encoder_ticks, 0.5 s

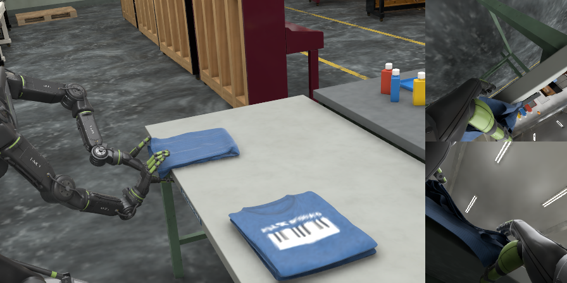R joints 26 -2 -39 33 38 81 -23, 587 -89 798, 100 -2 9, -9 0 100, 96, tips 15 -12 123, 21 105 124, 4 106 125, -12 107 122, -28 105 102. L joints 67 21 -122 89 -17 -74 -55, 577 104 789, 94 -1 33, -33 0 94, 96, tips 15 12 123, 21 -106 124, 4 -107 125, -13 -107 122, -28 -104 103. Torso joints 380. Base. Camera 244 -1816 1611, 27 88 -39, 94 -32 -9
2340,2030,1601,2422,2485,2967,1789,96,15,-12,123,21,105,124,4,106,125,-12,107,122,-28,105,102,2808,2283,664,3059,1858,1206,1420,96,15,12,123,21,-106,124,4,-107,125,-13,-107,122,-28,-104,103,380,0,0,2048

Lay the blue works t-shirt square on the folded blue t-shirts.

2300,2058,1607,2530,2487,2918,1751,96,15,-13,123,21,105,125,4,106,125,-12,107,121,-28,104,102,2837,2304,677,3117,1913,1207,1379,96,15,12,123,21,-106,124,4,-107,125,-13,-107,122,-28,-104,103,380,0,0,2048
